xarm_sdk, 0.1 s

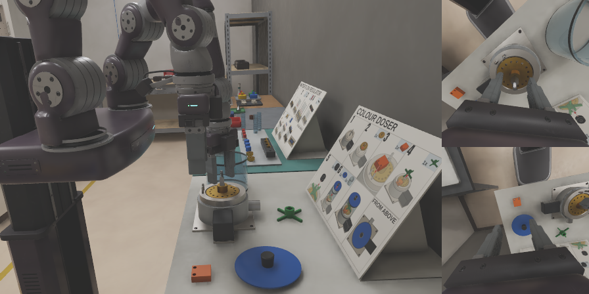R 297 -250 252, -2 0 -100, -1 100 0, 58. L 330 12 119, 1 0 -100, 74 68 0, 52. Base. Camera 350 -812 443, -2 96 -29, 100 1 -5
right.set_servo_cartesian([296.9, -250.4, 252.3, 179.8, -0.9, -179.5])
right.set_gripper_position(524)
left.set_servo_cartesian([330.1, 12.0, 119.2, 179.7, 0.5, 132.5])
left.set_gripper_position(468)
base.move(0.0, 0.0, 0.0)

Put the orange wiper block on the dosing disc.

right.set_servo_cartesian([292.9, -246.6, 199.2, 179.8, -0.5, -179.1])
left.set_servo_cartesian([330.5, 24.8, 158.2, 179.7, 0.4, 134.8])
base.move(0.1, 0.0, 0.0)
